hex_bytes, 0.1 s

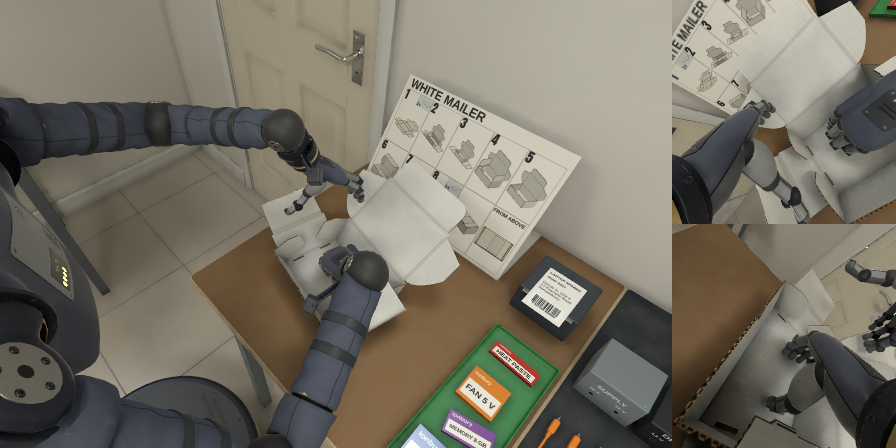R 15 750 497, 15 98 12, -52 -2 85, 70, tips 14 4 124, 21 89 125, 4 89 125, -12 90 122, -27 90 109. L -19 640 616, -16 98 -7, -89 -18 -42, 96, tips 14 35 107, 21 -129 108, 4 -128 110, -14 -122 110, -31 -113 95. Base. Camera 1569, 1 75 67, 100 -1 0

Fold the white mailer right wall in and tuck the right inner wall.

8008008008008008004A48008008008008008008008008008008008008008008008008008008008008000008008008008008008007FF80E80B800800800800800800800800800
